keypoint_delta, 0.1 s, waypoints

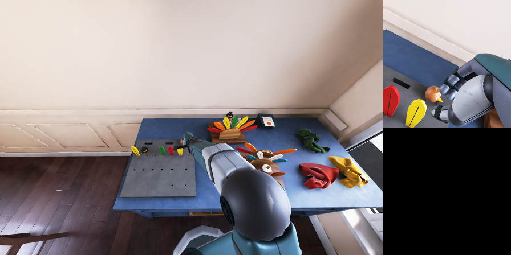R -48 661 424, -30 95 11, 5 -10 99, 23, tips 15 28 125, 21 66 125, 4 66 125. Base. Head 70 50. Camera 855, 0 77 64, 100 0 0

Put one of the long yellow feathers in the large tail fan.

R470515509499498503496499494t500501500i500500500m500500500 B500500500 E499500
